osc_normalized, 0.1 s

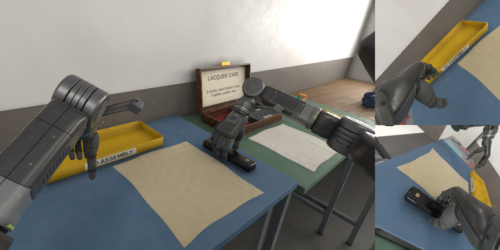R 549 -304 18, 0 0 -100, -8 100 0, 35, tips 15 21 124, 21 71 125, 4 72 125, -12 71 122, -27 70 109. L 631 115 87, 2 0 -100, -99 14 -2, 70, tips 15 -4 125, 21 -89 125, 4 -90 125, -12 -90 122, -28 -92 108. Base. Camera 123 261 432, 68 -60 -42, -63 -77 8

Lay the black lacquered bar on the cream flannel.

[0.000, 0.000, 0.100, 0.000, 0.000, 0.000, 0.58, 0.000, 0.013, 0.000, 0.002, -0.013, 0.000, 0.000, -0.012, 0.000, 0.000, 0.000, 0.000, 0.000, 0.000, 0.000, 0.000, 0.000, 0.000, 0.000, 0.000, 0.000, -0.48, 0.000, 0.000, 0.000, 0.000, 0.000, 0.000, 0.000, 0.000, 0.000, 0.000, 0.000, 0.000, 0.000, 0.000, 0.000, 0.000, 0.000, 0.000]
